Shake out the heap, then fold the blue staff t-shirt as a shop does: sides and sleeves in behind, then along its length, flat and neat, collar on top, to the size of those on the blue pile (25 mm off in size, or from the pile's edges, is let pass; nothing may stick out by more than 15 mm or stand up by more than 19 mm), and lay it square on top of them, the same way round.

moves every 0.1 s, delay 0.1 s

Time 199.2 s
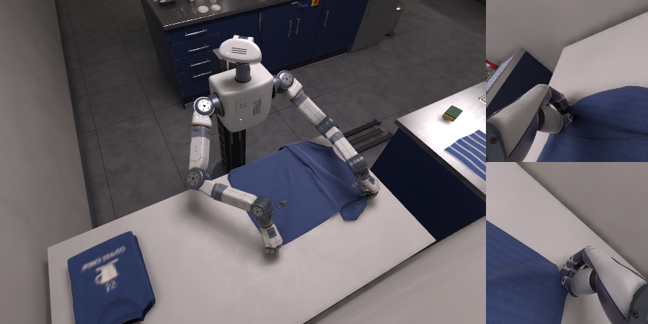C554 R536792346501600498546498411000t517544622i523558625m504559625r488552622l472554609e451755408 L653790407503600499409503542000t517454621i523441625m504444624r487447622l472445609e616763498

R500493496497500498500 L504485496498505497500
R499494495496500498500 L504486495497506496500
R499494494495500498500 L504486494496507495500
R500494492494500497500 L504487492496508494500
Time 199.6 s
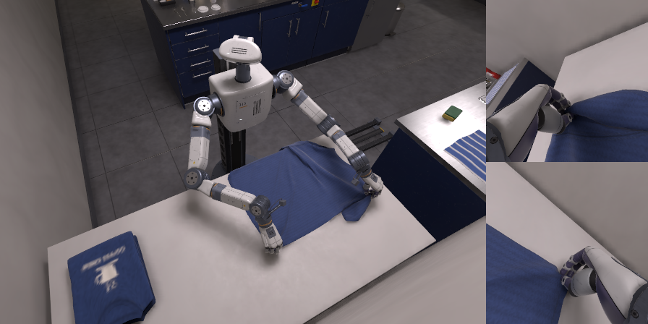C554 R535790344503600493546492411000t517544622i523558625m504559625r488552622l472554609e449755407 L655784405507600496413508548000t517454621i523441625m504444624r487447622l472445609e617761499

R501495490494500497500 L505488490495509494500
R501496488494500497500 L506489489495509494500
R501496488495500497500 L506490489495508494500
R502497488495500497500 L506492489496507494500
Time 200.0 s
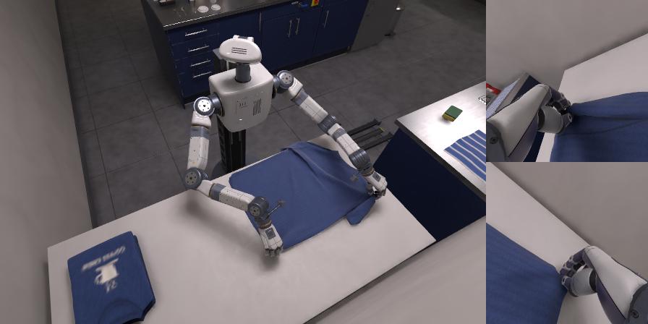C554 R536787340508599485545483413000t517545622i523558625m504560625r488552622l472554609e448755408 L657779401515598488421519558000t517454621i523441625m504444624r487447622l472445609e619760500

R501498489496500498500 L505493489497506495500
R501498490496500498500 L505495490497505496500
R501498494 L503497494
L501499498
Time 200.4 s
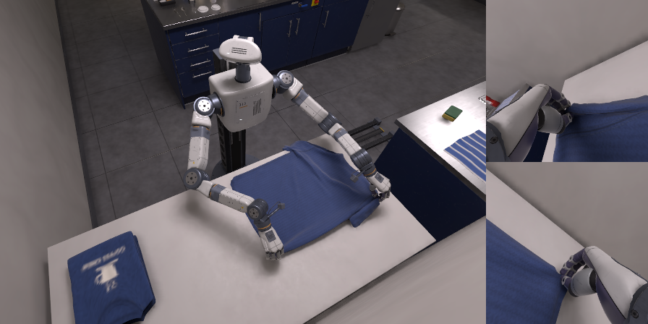C554 R537786336511597480545477414000t517545622i523558625m504560625r488552622l472554609e449755408 L660776397520596483427526563000t517454621i523441625m504444624r487447622l472445609e619759500

hold
hold
hold
hold
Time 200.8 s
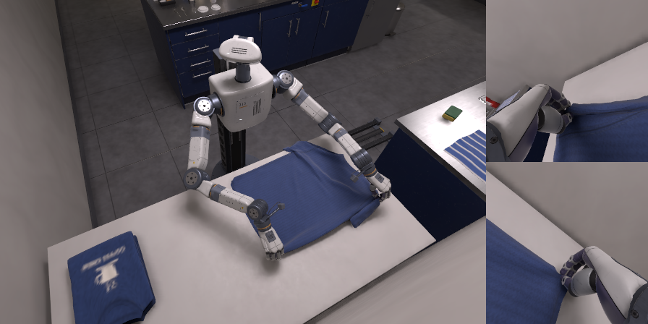C554 R537786335511597480545477414000t517545622i523558625m504560625r488552622l472554609e449755408 L660776396520596483427527563000t517454621i523441625m504444624r487447622l472445609e619759500

hold
hold
R501500495498500499500 L502498496498501498500
R503499491496500498500 L503496492497502497500
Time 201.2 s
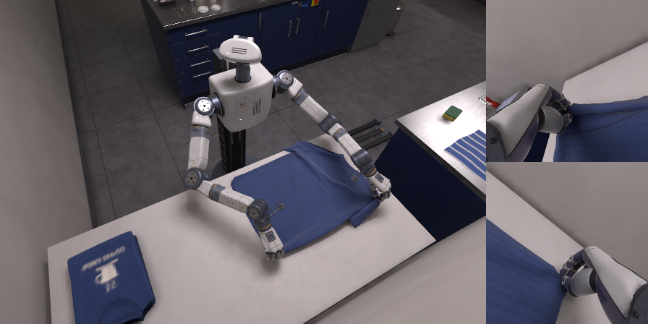C554 R537786335511597479545477414000t517545622i523558625m504560625r488552622l472554609e449755408 L660776396520596482427527563000t517454621i523441625m504444624r487447622l472445609e619759500

R504498487494501498500 L504494489496503496500
R505497486493501497500 L505493488495503495500
R505497484492501496500t503528484 L506492487493504495500
R506498483491501496500 L506492486493504494500
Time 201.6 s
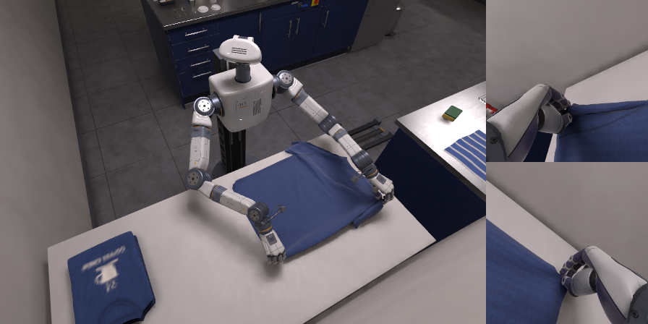C554 R539785330515595471543468416000t517545622i523558625m504560626r488552622l472554609e451756408 L662774392525594476431535564000t517454621i523441625m504444624r487447622l472445609e619759499

R506497481491501496500i496480491 L507491484493504494500l500501500
R507497481490501496500 L507491483493505493500
R506496480490501495500 L507491483492505493500
R507497480490501495500t507528485 L507491483492505493500
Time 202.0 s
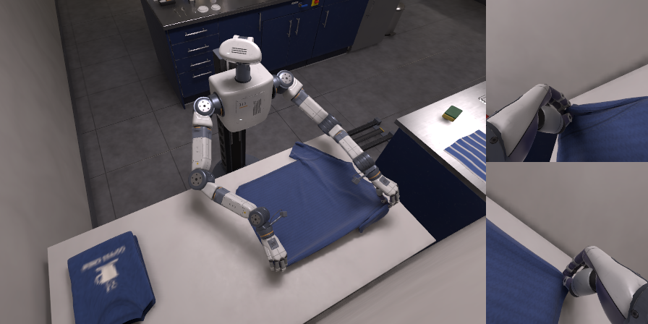C554 R542784322520589459540455420000t513545621i516559625m504559625r488552622l472554609e454757409 L665770385532588465439547564000t517453621i523441625m504444624r487447622l472445609e618758497

R507497479490501495500 L507491483492504494500
R507497480490501496500 L508491483492504493500
R506497481490501496500i504478491m501489495 L507492484492504494500
R506497482491501496500 L507492485493504494500
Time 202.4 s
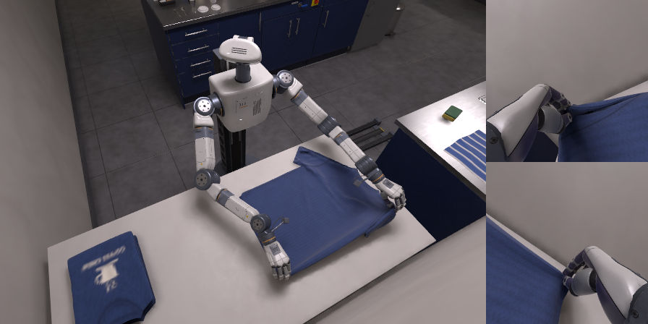C554 R545782314524583449536444426000t513546621i516559625m504559626r488552622l472554609e460759410 L668766378536582455447558562000t517453621i523441625m504444624r487447622l472446609e617757494

R505498483491501496500t507528484r500499500 L507492486494504494500i497521491
R505498484492501496500m500488495l500499500 L506492487494504494500
R504498486493501497500 L505494489494503495500
R504499489494501498500e516498502 L504495491495502497500
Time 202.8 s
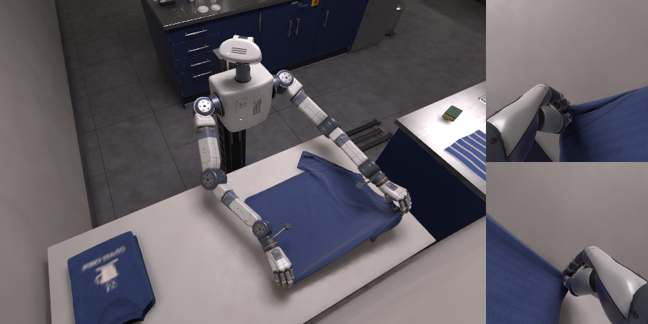C554 R548781306529574439531432433000t513546622i516559625m504559626r488552622l472554609e468760411 L671763371540573445457568559000t517453621i522440626m504444624r487447622l472446609e615755490

R502499494e510499501 L503497495497501498500
Re504500501
hold
R500500500 L500500500
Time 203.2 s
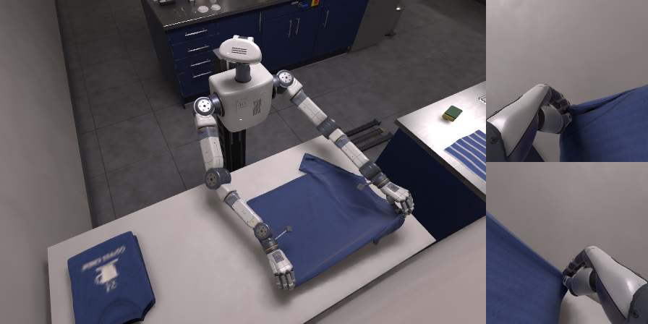C554 R548780304529571436530429436000t513546622i516559625m503558626r488552622l472553609e472760412 L672761369541570442459571557000t517453621i522440626m504444624r487447622l472446609e614755488

hold
hold
hold
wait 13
R500501500 L500503503501500500500
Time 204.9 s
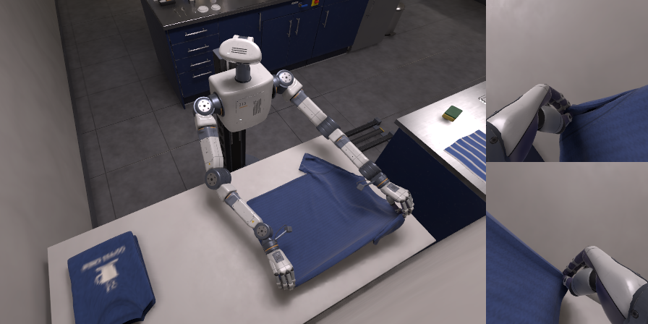C554 R548780304529571436530429436000t513546622i516559625m503558626r488552622l472553609e473760412 L672761369541570442459571557000t517453621i521440626m504444624r487447622l472446609e614755488

R499503500501500500500 L499507506
R499505501 L499510508501500501500
R499505501501500500500 L498511509501500501500
R500506501502500501500 L498513510502500501500
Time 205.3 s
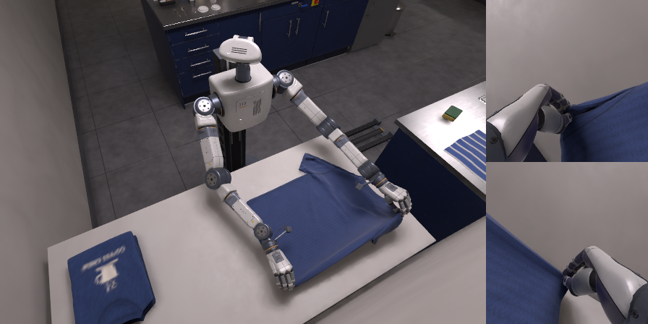C554 R548782304529571436530430435000t513546622i516559625m503558626r488552622l472553609e472760412 L671764372541571443458570558000t517453621i521440626m504444624r487447622l472446609e614756490

R499506501 L498515511502500501500e506507513
R499506501502500501500 L497516512502500501500
R499506502502500500500 L497516513502500501500
R499506501503501501500 L497517513503500502500
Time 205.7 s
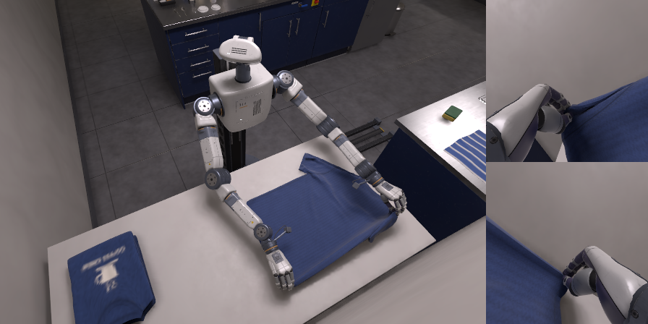C554 R548784305528573438531432433000t513546622i516559625m503558626r488552622l472553609e472760412 L670770376540573445457568560000t517453621i521440626m504444624r487447622l472446609e616760495

R499507502503501501500 L497516513503500503500
R499506502503500501500 L497517513504500503500
R499505502503500501500 L497517513504500502500
R499505502503500502500 L497517513504500502500
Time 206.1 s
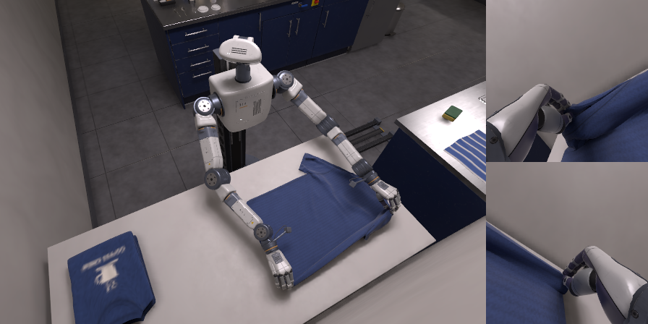C554 R548787305527576441531435430000t513546622i516559625m503558626r488552622l472553609e472760412 L668777382537577448455563563000t517453621i521440626m504444624r487447622l472446609e617763501

R499505502503500502500 L498515512503500502500
R499505502503500502500 L498514512503500502500
R499504502503500501500 L498513511503500502500
R499503502503500501500 L499512509
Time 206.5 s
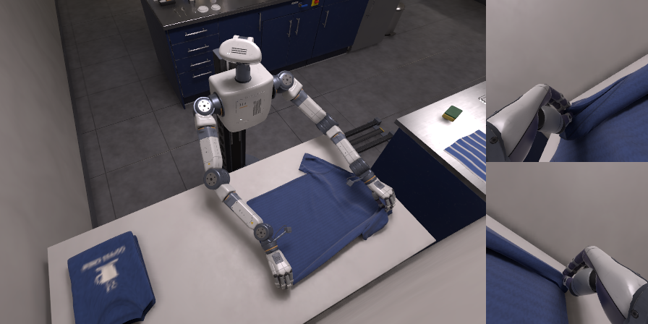C554 R548789306525579444533439428000t513546622i516559625m503558626r488552622l472553609e471759411 L667783387535580452453560565000t517453621i522440626m504444624r487447622l472446609e618765505

R499502502 L499510507502500502500
hold
L500502503
hold
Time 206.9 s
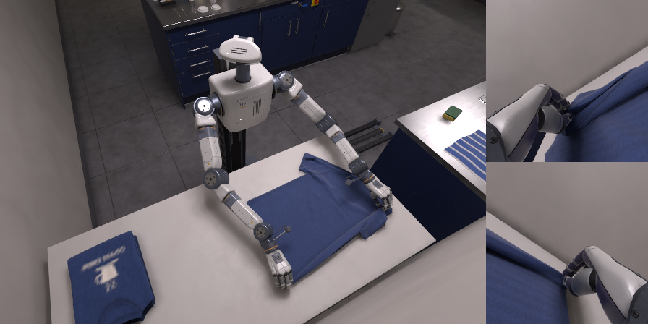C554 R547790307525580446533441427000t513546622i516559625m503558626r488552622l472553609e471759411 L666787389533582453452557567000t517453621i522440626m504444624r487447622l472446609e618766508

hold
L501500500
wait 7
Rt506525487i503479492m501490495 L501500500t502477488i498519492m501507497l500499500
Rt504510496i504488496m501495497r500504500l500504500 L500500499t500492496i499511496m501503499r500497500l500496500
Rt503494502i505497499m501500499r500508500l500506500 Lt499508502i500503499m500498500r500494500l500494500
R501501500t502489503i504501500m500501500r500508500l500506500 L500500499t498513503i501501500m500497501r500494500l500494500
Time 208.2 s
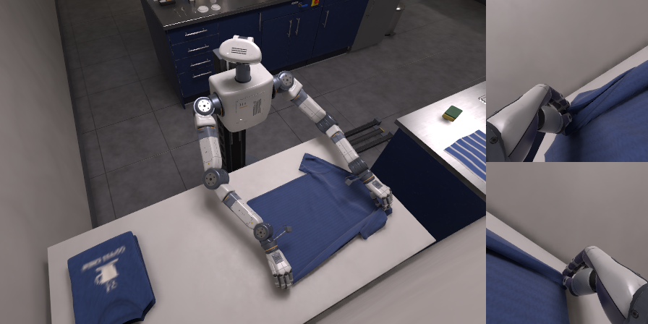C554 R547790307525580446533441427000t515545622i518558626m504558626r488554622l472556609e471759411 L666787389533582453452557567000t517454621i521440626m504443625r487445622l472443609e618766508

Rt500488502i502502500m500502500l500505500 Lt498513503m500497501r500496500
Rt499492501 Lt499509502i500499500
R500499500t500498500i500501500 Lt500502501
Rt500498500i500503500m500503500r500502500l500503500 Lt500502500i500497500m500497500r500497500l500497500
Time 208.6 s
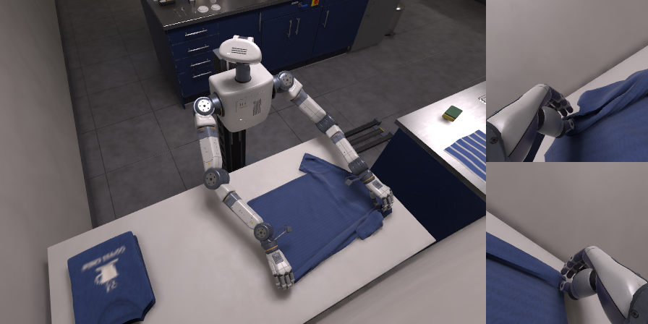C554 R548790307525580446533441427012t515533624i522560626m504560625r488560622l472562609e471759411 L666787389533582454452557567012t515468625i521441625m504440626r487440622l472438609e618766508

Rm500502500
Ri500502500r500502500
hold
Rt500497500i500503500m500503500r500503500l500503500 Lt500502500i500497500m500498500r500497500l500497500
L499500499
Ri500502500
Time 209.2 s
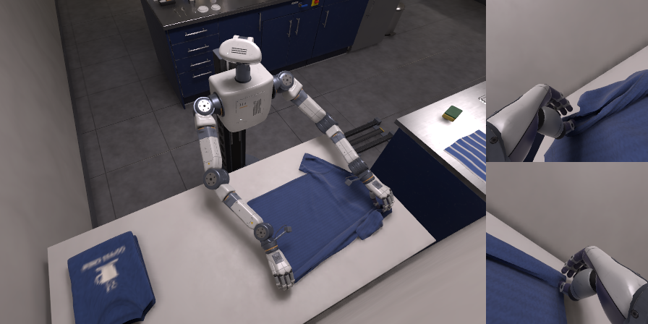C554 R547790307525580446533441427016t515531624i521563625m504563625r488563622l472565609e471759411 L666787389533582454452557567017t515469625i521437625m504437626r487437622l472435609e618766508

hold
Rt500496500i500502500m500503500r500503500l500503500 Lt500503500i500497500m500497500r500497500l500497500
R501499501t500495500 L500499500
Rt500495500
R500500500
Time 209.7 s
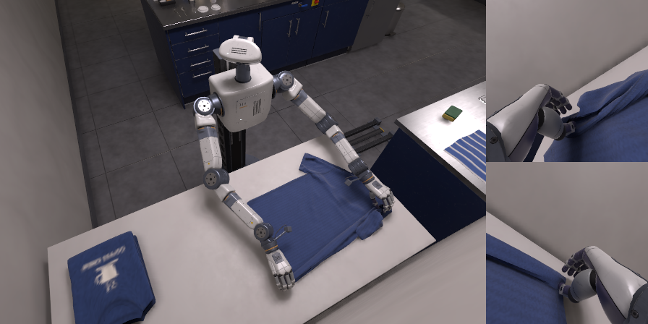C554 R548790307525580446533441427024t515528624i521566625m504567625r488567622l472569609e471759411 L666787388533582454452557567024t515473624i521433625m504434626r487433622l472431609e618766507

Rt500495500i500503500m500503500r500503500l500503500 Lt500503500i500497500m500497500r500497500l500497500
R500500500t500494501
Rm500502500
hold
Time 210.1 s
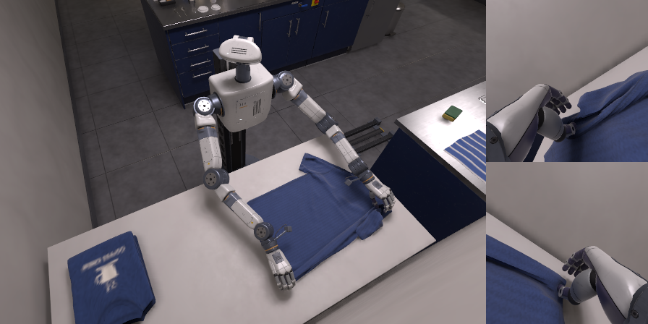C554 R548789307525580446533441427030t515524624i521569625m504570625r488570622l472572609e471758411 L666787388533582454452557567030t515475624i521430625m504431626r487430622l472428609e618766507

Rt500495500i500502500m500501500r500501500l500501500 L500500500t500502500i500499500m500498500r500499500l500499500
R499499501 L500498501
R499496502t500493500i500503500m500502500r500502500l500503500 L500496502t501503500i500498500m500498500r500498500l500498500
R498493503m500502500l500502500 L499492503
R498489504t500494500i500502500m500503500r500503500l500503500 L498489504t500503500i500497500m500498500r500497500l500497500
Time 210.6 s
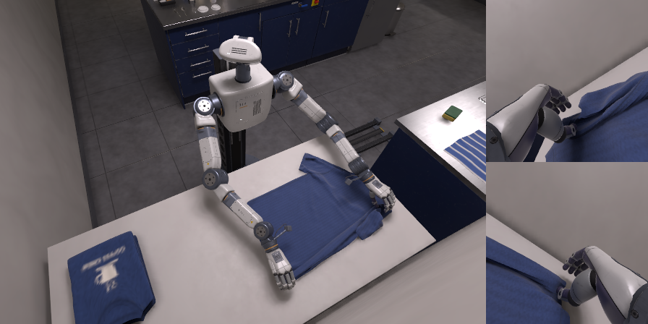C554 R547788308525581446533441426038t515519624i521572626m504572625r488572622l472575609e470759411 L666785389533582454452557567035t515478624i521428625m504428626r487428622l472426609e619766508

R497487506t500499500 L498487505t500502500
R497486506t500502500 L498488506
R498491504t500503500 L499492504
Rt500503500
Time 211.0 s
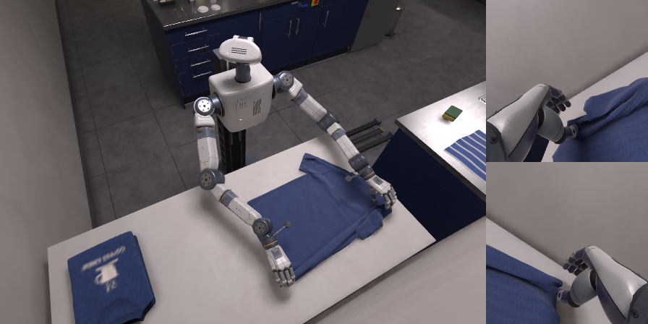C554 R546783310525580446533441427041t515517624i522574626m504574625r488575622l472577609e465759410 L665781391533582454452557567039t515480624i521426625m504426626r487425622l472423609e620765510

hold
hold
hold
hold
R500499500e498495498 L500499500
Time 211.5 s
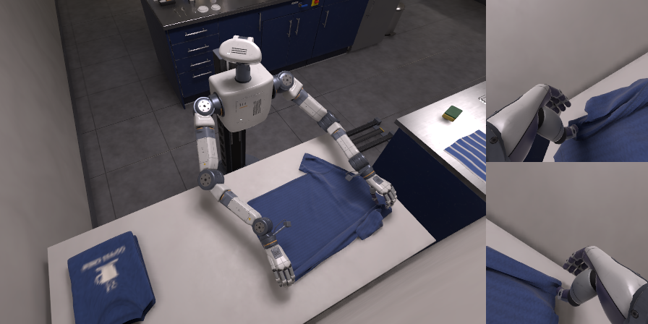C554 R546783310525580446533441427039t515520624i522574626m504574625r488575622l472577609e465759410 L665780391533582454452557567039t515480624i521426625m504426626r487425622l472423609e620765511

R500496500e498492498 L500496500
R500491500e499489499 L500492500e502489501
R500487500e500487500 L500487500e502485501
R500482500e500482500 L500482500e501481500
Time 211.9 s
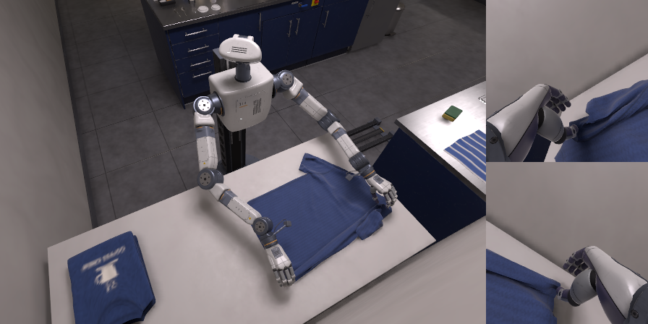C554 R546781310525580446533441427039t515520624i522574626m504574625r488575622l472577609e464756410 L665779391533582454452557567039t515480624i521426625m504426626r487425622l472423609e621763511

R500478500e500479500 L499478500e500479500
R500474500e499476500 L500474500e501476500
R499473500e499476499 L500473500e501476500
R500474500e499476499 L500473500e501476500
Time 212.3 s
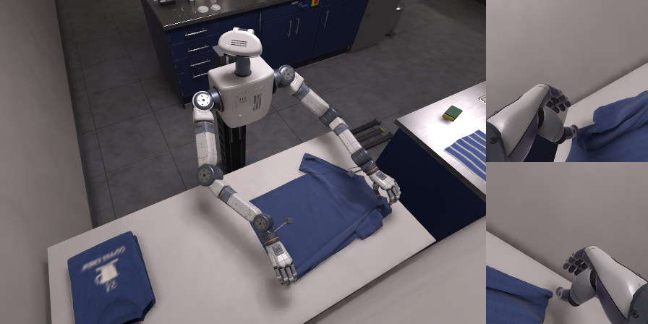C554 R546773310525580446533441427039t515520624i522574626m504574625r488575622l472577609e464748409 L665770391533582454452557567039t515480624i521426625m504426626r487425622l472423609e621755511

R500476500e500477500 L500476500e500477500
R500478500e500478500 L500478500e500477500
R500478500e500477500 L500478500e500477500
R500478500e500477500 L500477500e500477500
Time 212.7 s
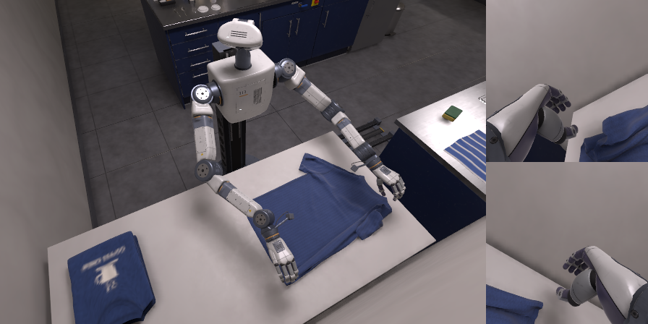C554 R546762310525580446533441427039t515520624i522574626m504574625r488575622l472577609e464739409 L665760391533582454452557567039t515480624i521426625m504426626r487425622l472423609e621745511

R500476500e500477500 L500476500e500477500
R500477500e500478500 L500478500e500478500
R500479500e500478500 L500479500e500479500
R500478500e500478500 L500478500e500478500
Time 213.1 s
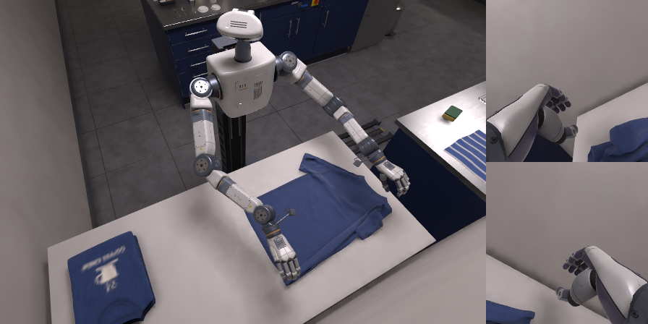C554 R546753310525580446533441427039t515520624i522574626m504574625r488575622l472577609e464729409 L665750391533582454452557567039t515480624i521426625m504426626r487425622l472423609e621736511

R500478500e500478500 L500478500e500478500
R500478500e501478500 L500479500e500478500
R500479500e500478500 L500479500e500478500
R500479500e500478500 L500479500e500478500
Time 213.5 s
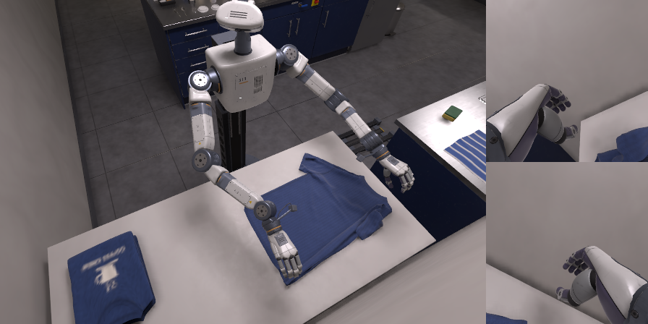C554 R546744310525580446533441427039t515520624i522574626m504574625r488575622l472577609e464721409 L665742391533582454452557567039t515480624i521426625m504426626r487425622l472423609e621727511

R500478500e500478500 L500477500e500478500
R500477500e500478500 L500477500e500478500
R500478500e501478500 L499479500e500478500
R500477500e500477500 L500478500e500477500
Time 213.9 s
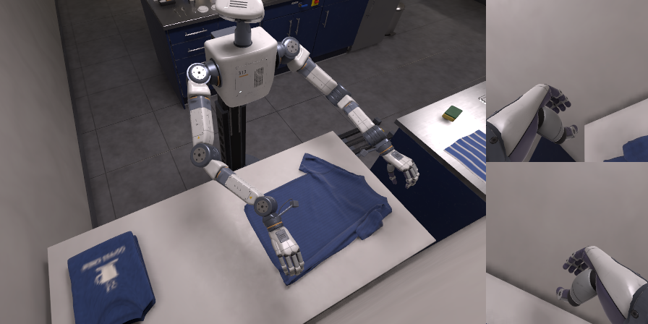C554 R546735310525580446533441427039t515520624i522574626m504574625r488575622l472577609e464712409 L665733391533582454452557567039t515480624i521426625m504426626r487425622l472423609e621718511

R500477500e500477500 L500477500e500477500
R500478500e500478500 L500477500e500478500
R500479500e500479500 L500479500e500479500
R500479500e500479500 L500479500e500479500
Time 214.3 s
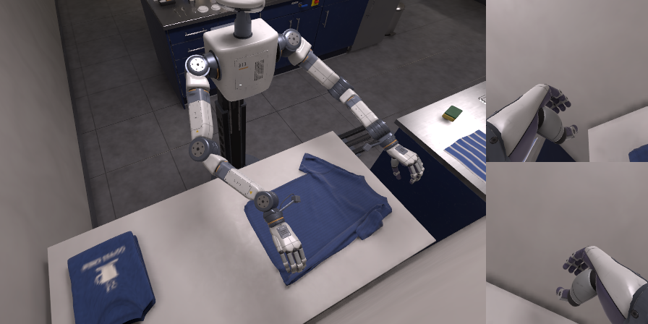C554 R546726310525580446533441427039t515520624i522574626m504574625r488575622l472577609e464702409 L665724391533582454452557567039t515480624i521426625m504426626r487425622l472423609e621709511

R500479500e500479500 L500479500e500479500
R500479500e500479500 L500479500e500479500
R500481500e501479500 L500481500e499480500
R500485500e502480501 L500485500e498481500
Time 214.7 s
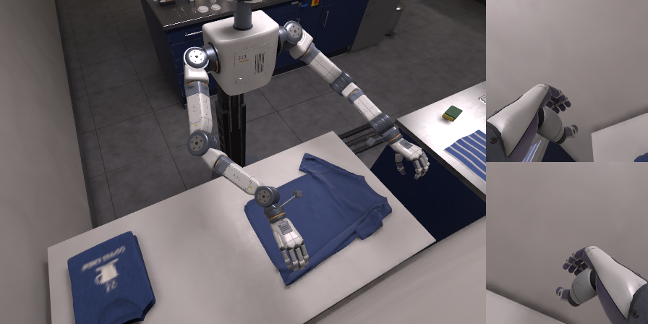C554 R546718310525580446533441427039t515520624i522574626m504574625r488575622l472577609e464694409 L665715391533582454452557567039t515480624i521426625m504426626r487425622l472423609e621700511

R500490500e501486501 L500490500e499486500
R500494500e501493501 L500494500e500492500
R500499500
hold
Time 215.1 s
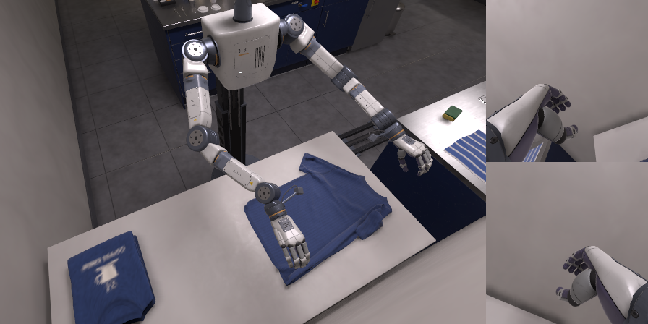C554 R546713310525580446533441427039t515520624i522574626m504574625r488575622l472577609e464688410 L665710391533582454452557567039t515480624i521426625m504426626r487425622l472423609e621695511

hold
R496502509502500501500 L494502509501500501500
R491504518504499502500 L487506518503499502500
R487507525505499502500 L482509525504499503500
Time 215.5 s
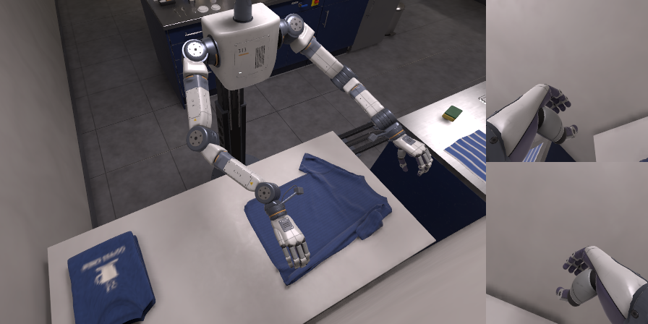C554 R546713311524581447533441426039t515520624i522574626m504574625r488575622l472577609e463689410 L664711392533583454452557567039t515480624i521426625m504426626r487425622l472423609e621695512

R486508528505499502500 L480509528504499503500
R485512531506499503500 L478512530505499503500
R485514532506499503500 L476515532505498504500
R484515534507499503500e471506506 L475516533506498504500
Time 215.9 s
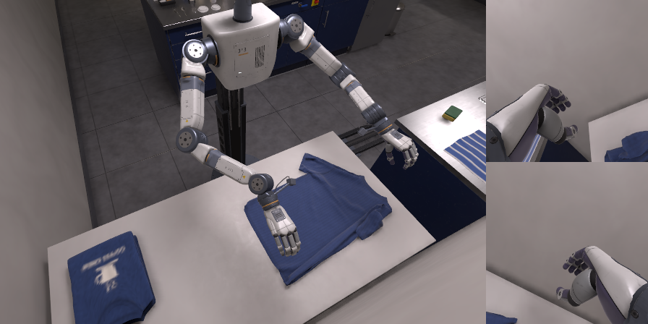C554 R540717323522585453536448423039t515520624i522574626m504574625r488575622l472577609e452693412 L656715403530586459449551569039t515480624i521426625m504426626r487425622l472423609e622698522

R483516535508499503500m500499500r500499500l500499500e471504506 L473518535506498505500i500501500r500501500
R482519537508499504500e472504508 L471520536506498505500
R483521538508499504500e474505509 L471522537507498505500
R483523539508499504500 L470524538507498505500
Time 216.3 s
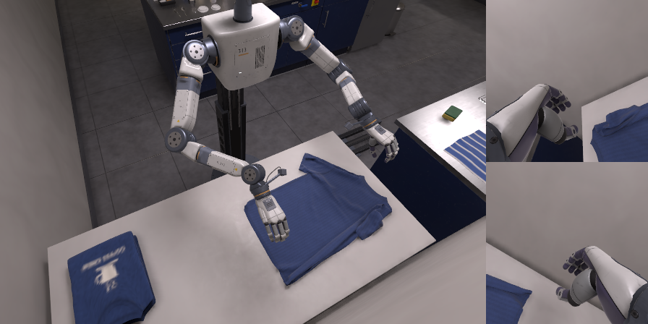C554 R533724337518590461539457419039t515520624i522574626m504574625r488574622l472576609e440696415 L645722417526591467444542571039t515480624i521426625m504426626r487426622l472423609e621701534

R482524538509499504500 L470526538507498505500t500499500l500501500e499501527
R483525539509499504500 L469527537507497506500e498501525
R483526538509499504500 L469528537508497506500
R484528538509498504500 L468529537508498506500
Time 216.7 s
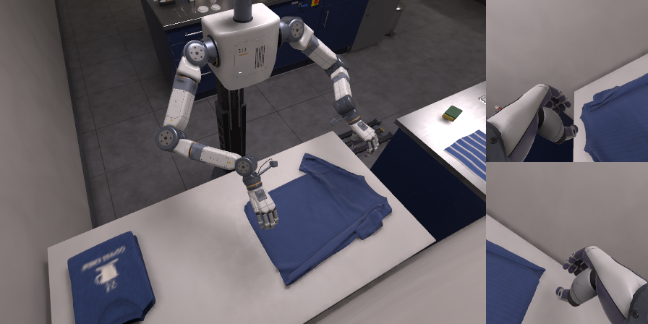C554 R525734353514595472542469415039t515520624i522574626m504573625r488574622l472576609e430698419 L632732433520595476439532572038t515480624i521427625m504426626r487426622l472424609e620702545

R483528537509498505500 L469530536507498505500
R485528536508499504500 L470530533507498505500
R485530535507500504500 L470531532506497505500
R487531534506500503500e487505512 L471532531505497505500
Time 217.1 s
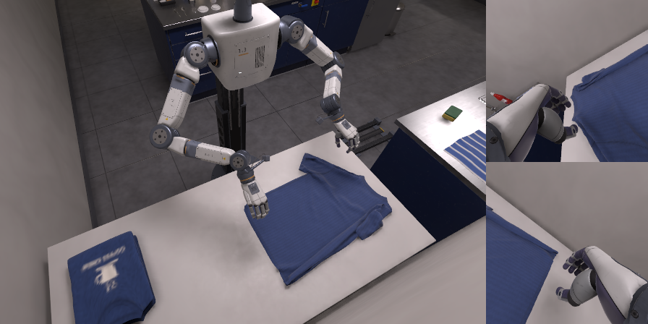C554 R518745368508598483545481413039t515520624i522574626m504573625r488574622l472576609e423700423 L619744447513598485434520573038t515479624i521427625m504426626r487426622l472424609e617704554

R488531532506500503500 L472532530505497504500
R489532531505500502500 L473533528505497504500e489506515
R491532529505500502500 L474533526504498504500
R492531527505500502500 L476533524504498503500
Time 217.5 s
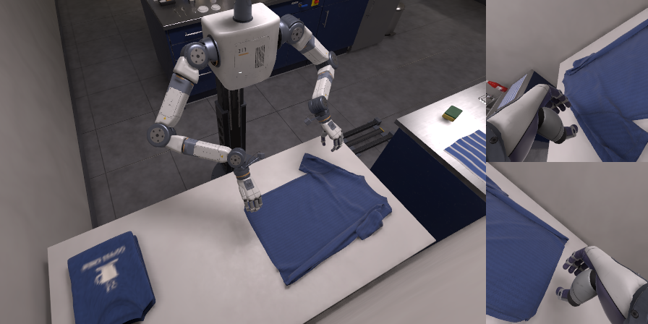C554 R513758382505599491546490412039t515520624i522574626m504573625r488574622l472576609e418703429 L607758459508599492430511571038t515479624i521427625m504426626r487426622l472424609e612707561

R493530525504500502500 L477531522504498503500
R493529523504500502500 L479530519503498503500
R494527521503500502500 L481528518503498503500
R496524518503500502500 L483525516503498503500
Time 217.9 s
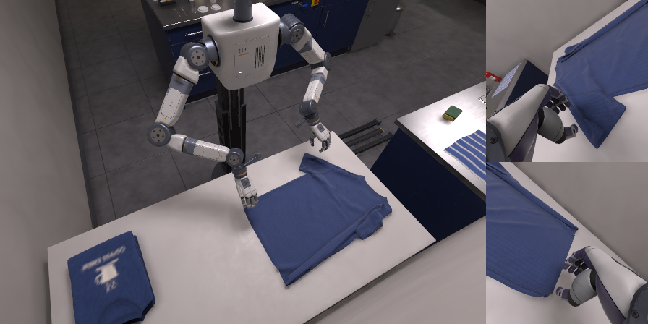C554 R509770392502600497546496411039t515520624i522574626m504573625r488574622l472576609e417707434 L598770468503600497428504569038t515479624i521427625m504426626r487426622l472424609e606710565

R496521515503500501500 L486521513
R498513509 L491513507501499501500
hold
hold
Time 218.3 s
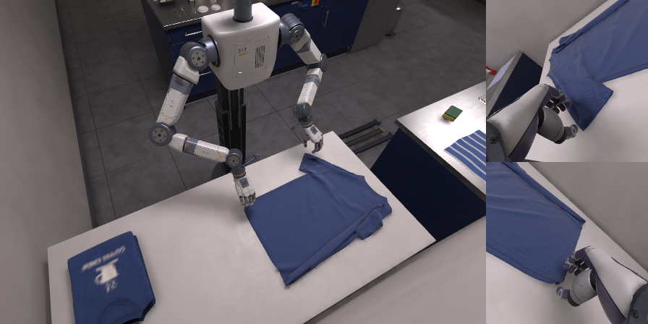C554 R507778398500600500546500411039t515520624i522574626m504573625r488574622l472576609e416709437 L592779474500600500427500568038t515479624i521427625m504426626r487426622l472424609e602713568

hold
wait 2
L500499500
hold
hold
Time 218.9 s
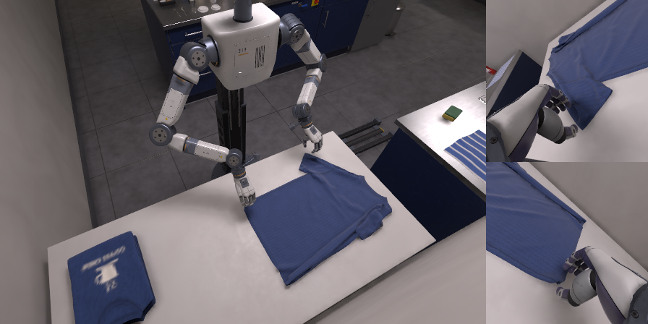C554 R508778399500600500546500411039t515520624i522574626m504573625r488574622l472576609e416709437 L592779474500600500426500568038t515479624i521427625m504426626r487426622l472424609e602713568

hold
R501505501t500501500i499499500 L500505499m500501500e502500497
R503511502r500499500l500499500 L499510498t500499500i500501500r500501500
R505516504t500505500i500497500m500498500e508506501 L499515497
R507518505t500499500i500499500m500499500 L498518498t500499500m500501500l501501500
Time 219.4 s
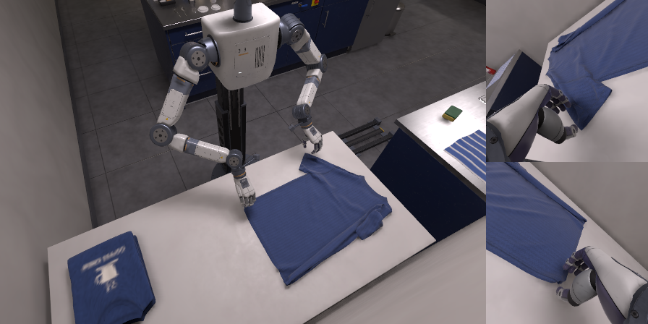C554 R508780399500600500546500411038t515520624i521573626m504573625r488574622l472576609e417710438 L591780473500600500426500568037t515479624i521427625m504427626r487426622l472424609e602713567

R507519504t500500501 L497519497
R507520505500499501500t500499500 L497519497l500501500
R505518504 L498516498
R505514504 L499513498
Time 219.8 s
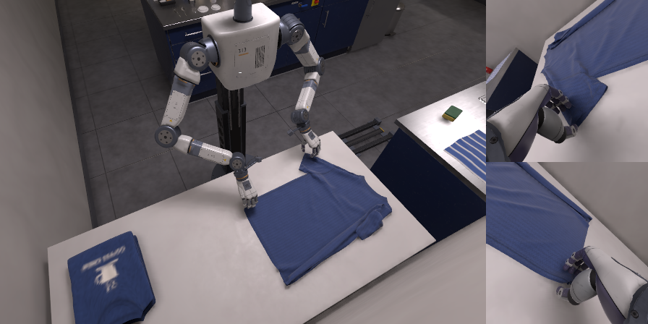C554 R511788401500600500546501411036t515521625i521572626m504572625r488573622l472575609e421714439 L591788472500600500426500568036t515479624i521428625m504428626r487427622l473425609e599716565

R503508502 L500508499
hold
hold
hold
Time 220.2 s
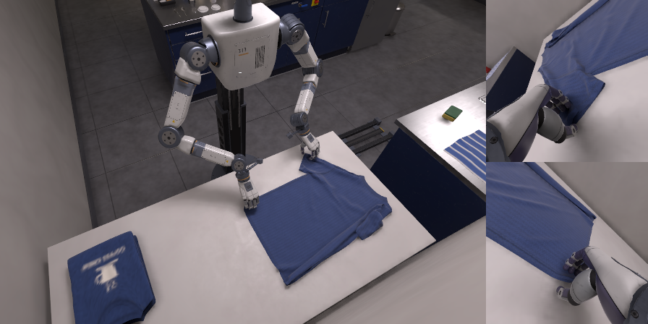C554 R512792402499600501547501412036t515521624i521572626m504572625r488573622l472575609e424716440 L590792472500600500426500568036t515478624i521428625m504428626r487427622l472425609e597718564

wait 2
R500502500 L500501500
R500503500 L500502500
R500503500 L500503500
R499502500 L500503500
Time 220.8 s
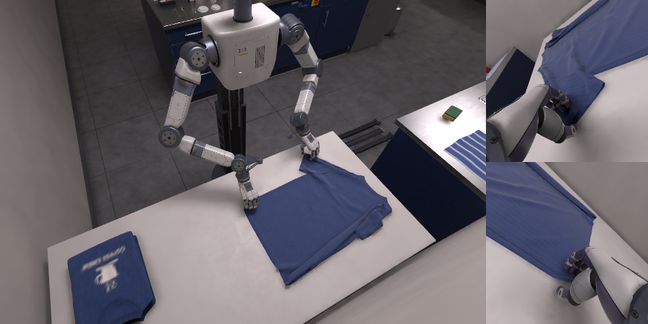C554 R512792402499600500547501412036t515521624i521572626m504572625r488573622l472575609e424716440 L590792472500600500426500568036t515478624i521428625m504428626r487427622l472425609e597718564

R500503500
R500503500 L499502500i499500500
R500503500
R499503500500500500500t500503500i500499500m500499500r500493500l500493500 L500502500t500497500i500502500m500501500r500507500l500506500
